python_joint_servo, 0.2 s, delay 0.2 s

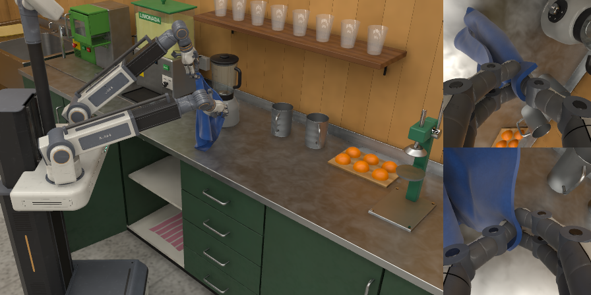R joints -18 102 160 39 -64 12, 680 182 1137, 37 72 -59, 91 -16 38, 0, tips 0 -8 146, 12 4 148, -12 4 147. L joints 5 127 151 -17 -110 -126, 564 278 1286, 25 29 -92, 34 87 36, 0, tips 0 6 146, 12 -5 147, -12 -5 147. Torso joints 655. Camera 628 -1809 2073, 2 87 -49, 100 -2 1
right.servo_j([-0.316, 1.776, 0.160, 0.684, -1.116, 0.207])
right.gripper.move(0.000)
right.move_thumb(0.000, -0.008, 0.146)
right.move_index(0.012, 0.004, 0.148)
right.move_middle(-0.012, 0.004, 0.147)
left.servo_j([0.080, 2.225, 0.151, -0.291, -1.924, -2.194])
left.gripper.move(0.000)
left.move_thumb(0.000, 0.006, 0.146)
left.move_index(0.012, -0.005, 0.147)
left.move_middle(-0.012, -0.005, 0.147)
torso.move(0.655)

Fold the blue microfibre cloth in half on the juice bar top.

right.servo_j([-0.355, 1.900, 0.176, 0.374, -1.267, 0.131])
right.move_thumb(0.000, 0.017, 0.132)
right.move_index(0.012, -0.017, 0.136)
right.move_middle(-0.012, -0.015, 0.137)
left.servo_j([0.073, 2.222, 0.120, -0.366, -1.945, -2.356])
left.move_thumb(0.000, -0.018, 0.132)
left.move_index(0.012, 0.014, 0.137)
left.move_middle(-0.012, 0.014, 0.137)
